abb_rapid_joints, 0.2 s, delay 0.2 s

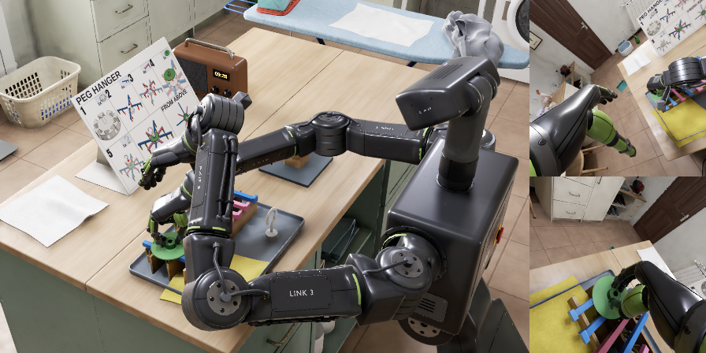R joints 84 -2 -86 58 -118 58 -144, 606 120 95, 0 0 -100, 87 50 0, 19, tips 16 31 123, 24 65 125, 6 65 124, -10 40 61, -21 40 55. L joints 104 49 -59 104 79 -106 49, 470 234 378, 0 0 -100, -100 0 0, 96, tips 15 12 123, 21 -106 124, 4 -106 125, -13 -107 122, -28 -104 102. Torso joints 431. Base. Camera -164 1040 1162, 39 -70 -60, -87 -49 0
T_ROB_R: MoveAbsJ [83.5,-1.7,-86.1,58.1,-118.0,58.4,-144.5], vmax, fine, tool0;
T_ROB_R: g_MoveTo 18.7;
T_ROB_R: Set_thumb [15.9,31.2,123.4];
T_ROB_R: Set_index [24.0,64.8,125.2];
T_ROB_R: Set_middle [6.0,64.9,124.4];
T_ROB_R: Set_ring [-10.0,40.0,60.8];
T_ROB_R: Set_little [-20.9,39.8,54.7];
T_ROB_L: MoveAbsJ [104.0,49.4,-58.8,104.4,78.6,-106.2,49.4], vmax, fine, tool0;
T_ROB_L: g_MoveTo 96.0;
T_ROB_L: Set_thumb [15.0,12.0,123.1];
T_ROB_L: Set_index [21.1,-105.6,124.2];
T_ROB_L: Set_middle [4.0,-106.2,125.3];
T_ROB_L: Set_ring [-12.6,-106.9,121.5];
T_ROB_L: Set_little [-28.2,-104.4,102.2];
Set_torso [431.4];
Set_base [0.0,0.0,0.0];

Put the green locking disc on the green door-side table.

T_ROB_R: MoveAbsJ [84.6,-1.6,-85.7,58.6,-117.3,59.4,-144.5], vmax, fine, tool0;
T_ROB_R: g_MoveTo 3.8;
T_ROB_R: Set_thumb [16.9,54.2,114.3];
T_ROB_R: Set_index [22.0,50.8,120.1];
T_ROB_R: Set_middle [6.0,52.9,119.4];
T_ROB_R: Set_ring [-9.9,41.1,56.7];
T_ROB_R: Set_little [-21.3,40.8,52.0];
Set_base [-0.2,0.1,0.0];
